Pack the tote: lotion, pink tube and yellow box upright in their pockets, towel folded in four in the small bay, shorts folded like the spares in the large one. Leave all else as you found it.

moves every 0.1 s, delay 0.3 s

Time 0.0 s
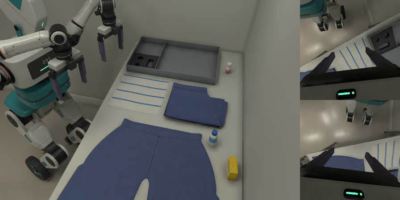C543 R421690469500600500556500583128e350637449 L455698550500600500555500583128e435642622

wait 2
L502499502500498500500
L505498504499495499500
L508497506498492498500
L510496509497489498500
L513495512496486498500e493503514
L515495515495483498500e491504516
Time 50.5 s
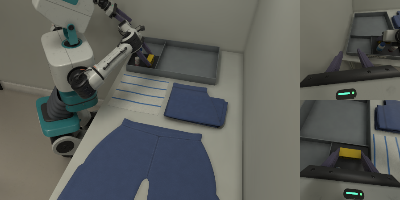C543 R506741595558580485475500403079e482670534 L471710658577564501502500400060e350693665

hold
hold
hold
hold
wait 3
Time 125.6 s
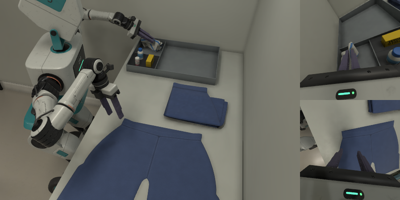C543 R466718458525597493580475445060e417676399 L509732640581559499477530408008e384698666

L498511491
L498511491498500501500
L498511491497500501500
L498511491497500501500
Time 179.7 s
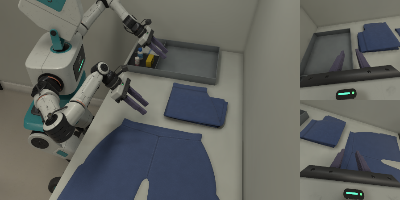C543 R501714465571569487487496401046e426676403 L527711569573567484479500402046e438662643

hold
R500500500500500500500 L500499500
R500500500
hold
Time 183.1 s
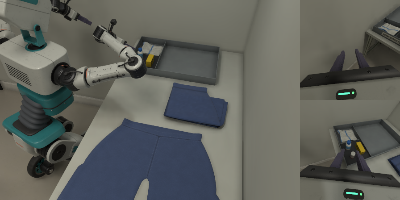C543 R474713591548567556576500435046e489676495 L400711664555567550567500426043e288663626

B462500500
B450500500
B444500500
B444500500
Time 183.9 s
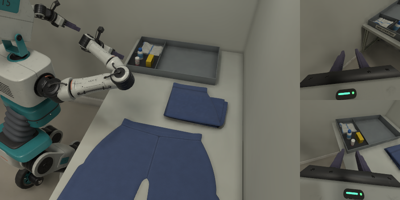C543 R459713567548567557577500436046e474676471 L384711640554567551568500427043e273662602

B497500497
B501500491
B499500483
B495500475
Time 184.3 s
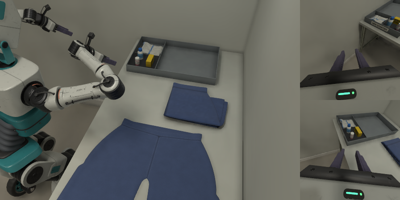C543 R451713555548567557577500436046e467676459 L377710628555567551568500427043e265662590

L501500499 B493500468
R500499499 B492500460
B491500453
R500500499 B490500446
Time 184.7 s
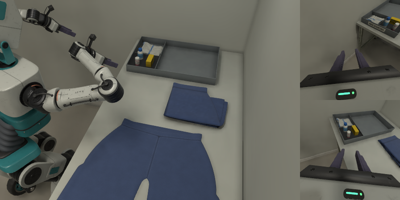C543 R455714549550567554573500432046e465676452 L384711626557567548564500423043e270662593

R500500499 B489501441
B488501435
R500500500500501500500 L500500500 B487501430
L501500499 B486501426
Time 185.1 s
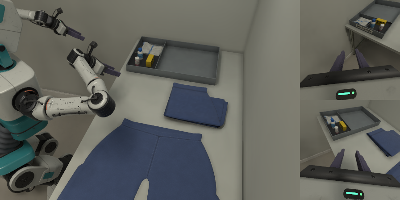C543 R461713528557567547563500423046e457676431 L402711614563567539553500415043e285662597

B486501424
R500500499 B486501421
B485501419
B485501418
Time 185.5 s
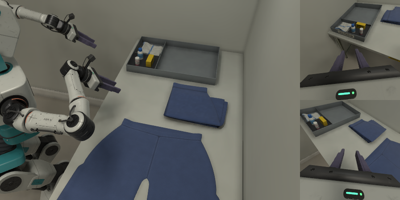C543 R464713496566567533545500411046e441676402 L424711592570567525534500406043e307662601

B485501418
B485501419
B486501420
B486501422
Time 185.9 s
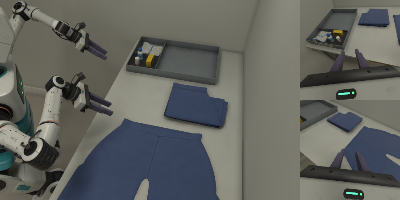C543 R460713459572567516522500402046e414676373 L445711562574567508510500401043e333662599

B486501426
B487501430
B488501434
B489501439
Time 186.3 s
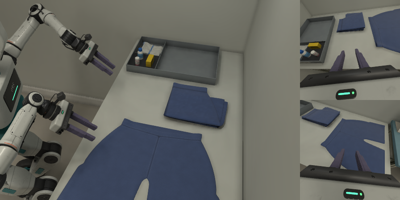C543 R446713424574567498497500400046e381676352 L457711528573567489485500401043e357662590

R500500501 B490501445
L500499501 B491500451
L500500501 B493500458
R501500500 B494500465
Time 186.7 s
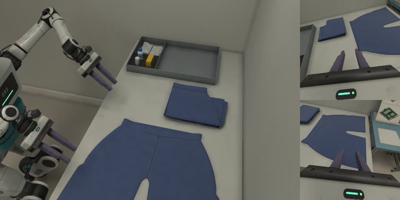C543 R429713398572567483477500403046e350676341 L460711498570567475466500406043e375662579

L500500501 B495500473
B496500480
B498500488
R501500501500499500500 L500500501
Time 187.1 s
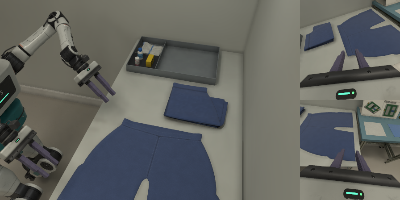C543 R415713384569567474464500407046e330676338 L459711478566567466454500411043e386662570

hold
hold
hold
R503506500500500499500 L503506499500500499503
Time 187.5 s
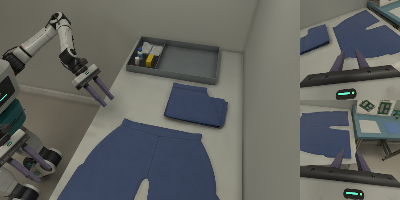C543 R411713380568567471461500408046e323676337 L458711472564567463450500413043e389662568

R506512501499500498503 L506513499499501498504
R509520502498499497500 L510522498498501497500
R512526503498498496505 L514527497497501496507
R514530502498498495500 L516532496497502496500
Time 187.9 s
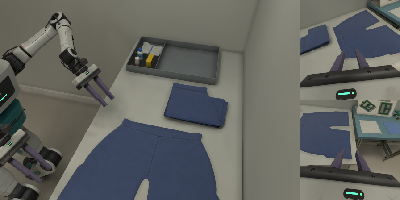C543 R411714380569567472461500408046e324677337 L459712473565567463450500413043e389663568

R514532502498497495500 L517534497497502496500e509518498
R512533502499497495500 L515534498498501496500
R510533501499498496500e507515501 L512534498498501497500
R507532500e507512501 L509533498498500498500
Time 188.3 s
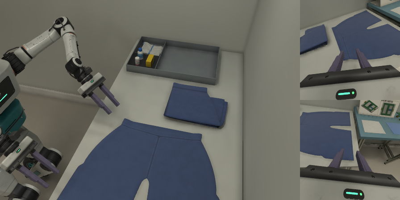C543 R416725381573562471463500407051e327682337 L464723471567562459448500414050e392670568

R504528500e506511502 L506530499499500499500
R501521499 L503522499
R501514500 L502514500
R501506500 L500506500
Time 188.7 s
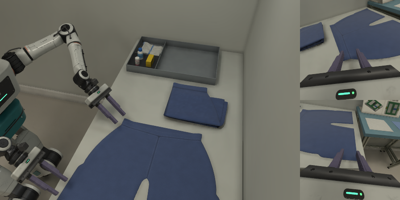C543 R421739381577557472466500406051e330689337 L470738470569558457447500415050e396678566

L500502500
hold
hold
R500501500 L500502500
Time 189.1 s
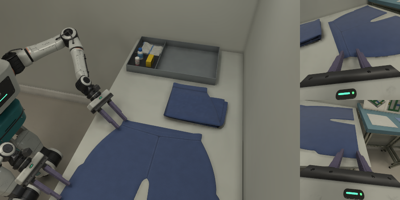C543 R422746381577557472466500406051e331692337 L471745470569557457447500415050e398683566

R500502500 L500503500
R500504500 L500504500
R500504500 L500504500
R500504500 L500504500
R499504500 L500504500
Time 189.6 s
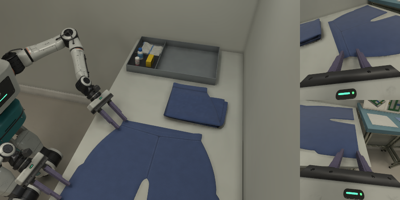C543 R422746381577557472466500406051e331692337 L471746470569558457447500415050e398683565

R499505500 L500504500
L500505500
R500506501500500501496 L499507499500500500497
L499507499
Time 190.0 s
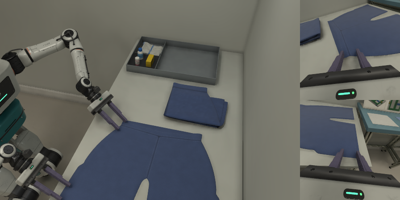C543 R422748381577557472466500406051e331693337 L471748470569557457447500415050e398684565

R500506502501500502490 L498507498500500502490
R500506502501500502496 L498507497
R500506503500500502497 L498507497501500502497
R501506503
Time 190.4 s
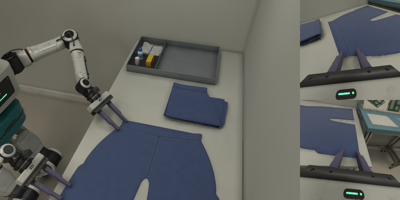C543 R422748381578556472466500406047e332693337 L471748470571556456447501415050e398686566

R501506503501500501490 L497507498500500502495
R500506503501500501490 L497508497
R500506503501500502490 L497508497500500502496
R500506503 L497508497
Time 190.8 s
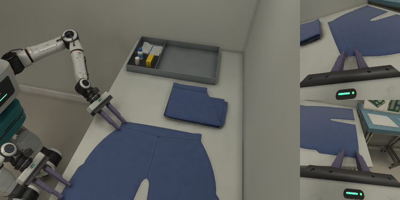C543 R422748382578556471466500406043e333693338 L471748469571556457447501415038e399685565

R500506503500500502490 L497508497500501502495
R501506503500500502490 L497508497
R501506502501500502496 L497508498501500502495
R501506502 L497508497
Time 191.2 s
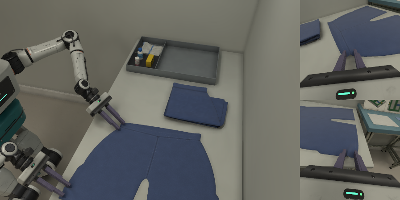C543 R422748383578556471465500406033e334694338 L470748468571556457448501415030e399686564

R501506503501499501493 L497508497500500503495
R501507504 L497508497
R500507503500500502494 L497508497500501502495
R500506503 L497508497
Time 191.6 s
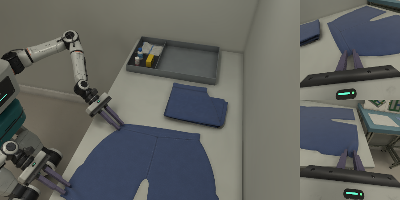C543 R423748384577556471465500406023e335694339 L470748467571556457447501415021e400686564

R500506503501500502496 L497507497500500502497
L496507497
R501507502501500502494 L497507497501501503497
R501507503501500502494 L497508497
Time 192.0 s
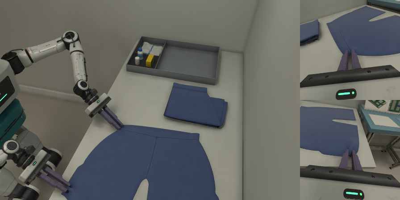C543 R423748385578556471465499406013e337694340 L469748467571556457447501415012e400686563

R500507503 L498507497500500502500
R500506503 L497507497
R500506503
L498508498
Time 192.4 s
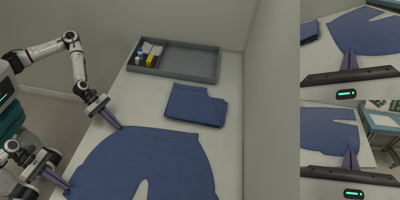C543 R423748386578556471465500406004e338694340 L468748466570556457447501415004e400686563

R500507501
hold
hold
hold
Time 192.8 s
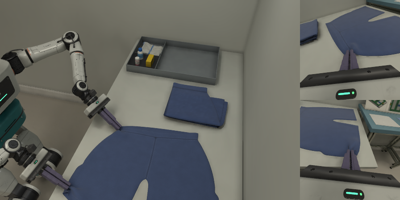C543 R424748387578556471465500406004e339694341 L468748465571556456447500415004e400686562

R498501501502499504500 L497503501502500504500
R495495502502498507500 L493498502503499507500
R492487502502499508500 L489491502504498507495
R487480502503500508500 L485484503504497507500
R480480504503500508500 L478484505505497508500e495476498
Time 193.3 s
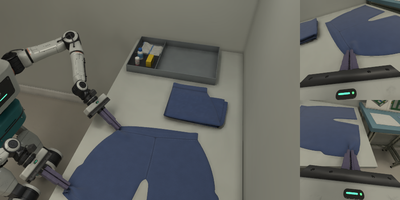C543 R423747387576559473466500406004e338693340 L467748465569559458448500415003e400685562

R474481506503499509500 L472486507505496509500e494476498
R476486505503499509500 L474491507504496508500
R488493502 L486496504
hold
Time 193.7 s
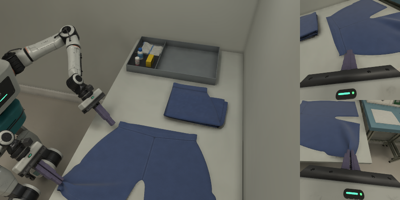C543 R416740389569569476467500406004e335688339 L459742467564569464451500413000e399677561

hold
hold
R500500500 L500500500
hold
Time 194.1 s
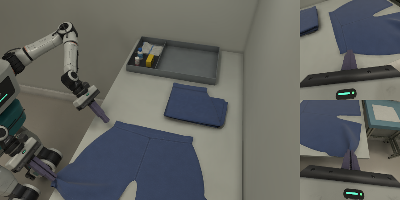C543 R411737390564573478468500405004e332685338 L454740469561573468454500411000e397673561

L500500500500500500510
L502500500500500500509
L504500499500500499526
L507501499
L511501499499500499540
L514502498499501499537
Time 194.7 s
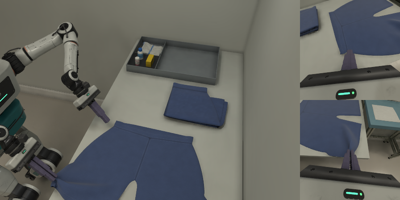C543 R411737390564573478467500405004e332684338 L455740469561573468454500411000e398673561

L515503497500501499540
L515507497500501499525
L514512497499501499500
L511513498
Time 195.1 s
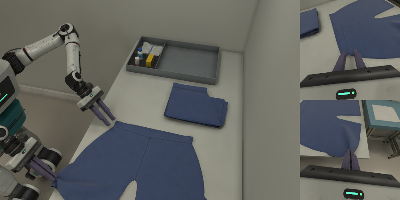C543 R411737390564573478467500405004e332684338 L460740468562572467453500412042e398674560

L507510499500501499500
L504505499
hold
hold
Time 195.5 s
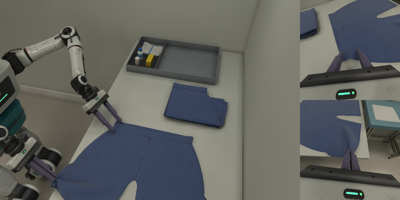C543 R411737390564573478467500405004e332684338 L465745466562571466452500412056e400677558

hold
L500501501
L500503501
L500505500
L500505500
L500505500
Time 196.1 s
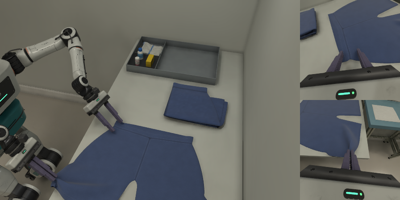C543 R411737390564573478467500405004e332684338 L466746466562570466452500413056e401678558

L500505500
L499506500
L499507500500500501494
hold
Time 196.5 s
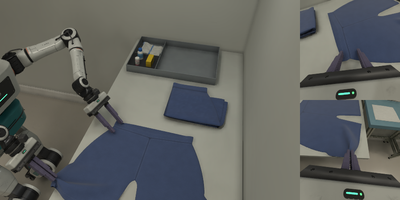C543 R411737390564573478467500405004e332684338 L466748466562570466451500413056e401679558

L499507499500500501490
hold
L498507498500500502493
hold
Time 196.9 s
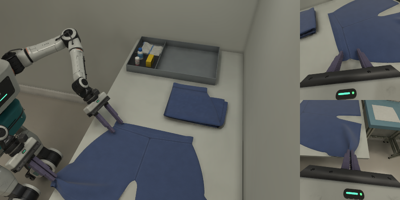C543 R411736390565573478467500405004e332684338 L466748466563570466452500413056e401680558

L498507498501500502496
hold
L498507499500500502495
L498507499
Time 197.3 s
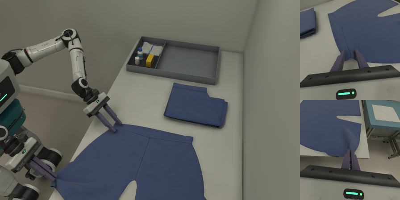C543 R411737390564573478467500405004e332685338 L466748466563570465452500412041e401680558

L498507499500500501496
L497507498
L497507498500500502494
L497507498
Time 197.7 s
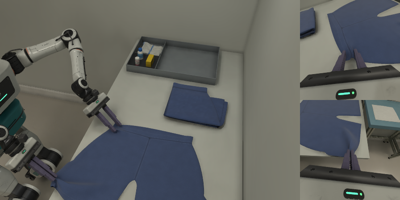C543 R411737390564573478467500405004e332685338 L465748465563570466452500412033e402680557

L498507498501500502496
L497507498
L497507499500501502495
L497507498
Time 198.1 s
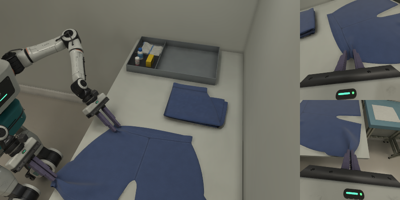C543 R411737390564573478467500405004e332684338 L465748465563569465452500412024e402680557

L498507499500500502494
L498507499
L498508499501500502496
hold
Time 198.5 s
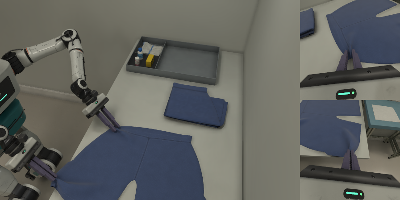C543 R411737390564573478468500405004e332684338 L465748464563569465451500413017e402680557

L497508499501500501497
L497507499
L497508498500500502500
hold
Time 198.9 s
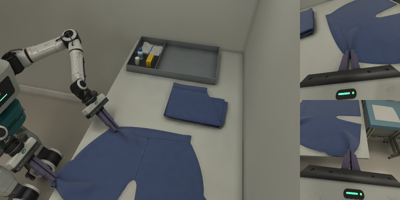C543 R411736390565573478468500405004e332684338 L464748463563570465451500413008e402680556

L497508499
L497508499501500502490
hold
hold
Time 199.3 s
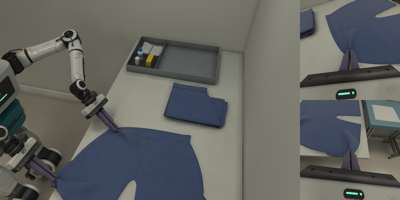C543 R411737390564573478468500405004e332684338 L464748463563569465452500412005e403680556

hold
hold
R500498503500500501500 L496504500501500503500
R499496505 L494499500501500505500
R497493506501500502500 L492493503502500505500
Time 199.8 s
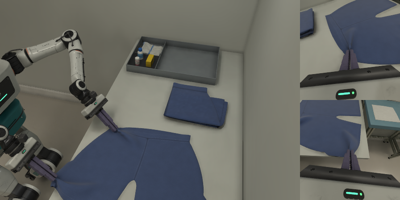C543 R411737390564573478467500405004e332684338 L464748463563569466452501412004e403680555

R494490506501500503500 L490486506503499505500
R490487506501499504500 L487483509503499506500
R487486506502499506500 L484483511503498507500
R485485507502499507500 L480485512504497507500
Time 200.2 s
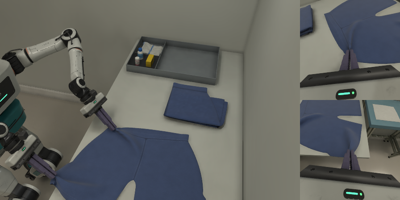C543 R410734392563575478467500405004e334683339 L461746463559574467452500412004e402678555

R484484508502499507500 L477486512504497507500e493485502
R484483507502500507500 L475487512504496508500e493484502
R484482507502500508500 L476488512504496509500
R485480507503499508500 L477488512504496509500
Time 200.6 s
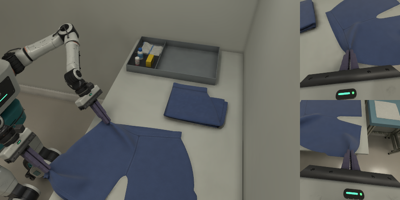C543 R405728395556581481469500405004e333679340 L454739468553581473455499411004e399672558

R486477507503499509500 L477488512504497509500
R487475507503499510500 L478486511504497509500
R489474507503499510500 L479487511505496510500
R492473505503499510500 L480487509504496510500
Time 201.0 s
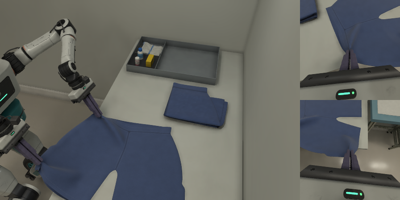C543 R398719398547587485470500405004e333674341 L443733474543588480461499408004e396667559

R495473504502499510500e506484511 L482488508504497510500
R497473505502499509500e504481512 L485488508504496510500
R498472505502498509500e501477513 L486488507504496509500
R499472504502498508500e498474514 L487488505503496509500
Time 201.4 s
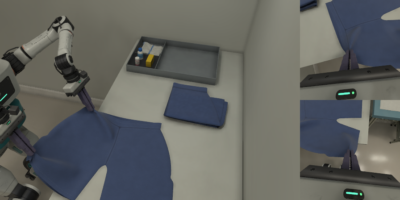C543 R394708401533594490471500404004e335668344 L434727478531594488465499406004e395663559

R500472504502498507500e497473516 L489488504503496509500
R503472503502498507500e497473518 L492489503503497509500
R505472502502499507500e499474520 L493489502503497508500
R506476502501499506500e500478520 L495491502502497507500
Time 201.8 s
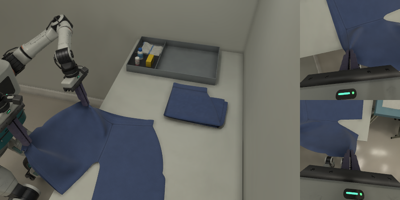C543 R393695403521598494474500403004e336658350 L428722481518598494471499404004e394661557

R506481501501499504500e501482518 L496493501501498505500
R505486501500500503500e501488513 L497495500501499504500
R504491500500500502500e501491510 L499496500501500503500
R502496500
